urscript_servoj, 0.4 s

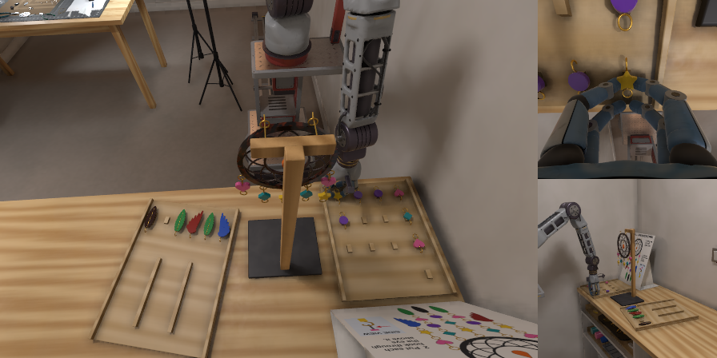R joints -14 52 112 0 16 104, 713 118 825, 0 0 -100, 0 -100 0, 13, tips 18 -14 147, 18 14 147, -18 10 144, -18 -10 145. Torso joints 513. Base. Camera 1146 -105 1551, -56 1 -83, 6 100 -2
servoj([-0.2373, 0.9008, 1.9519, -0.0005, 0.2852, 1.8066])
rq_move(230)
set_thumb([0.018, -0.014, 0.147])
set_index([0.018, 0.014, 0.147])
set_middle([-0.018, 0.010, 0.144])
set_ring([-0.018, -0.010, 0.145])
set_torso([0.513])
set_base([0.000, 0.000, 0.0000])

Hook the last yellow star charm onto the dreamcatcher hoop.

servoj([-0.2356, 0.8888, 1.9573, -0.0005, 0.2916, 1.8050])
rq_move(255)
set_thumb([0.018, -0.011, 0.145])
set_index([0.018, 0.011, 0.146])
set_middle([-0.018, 0.012, 0.145])
set_ring([-0.018, -0.012, 0.145])
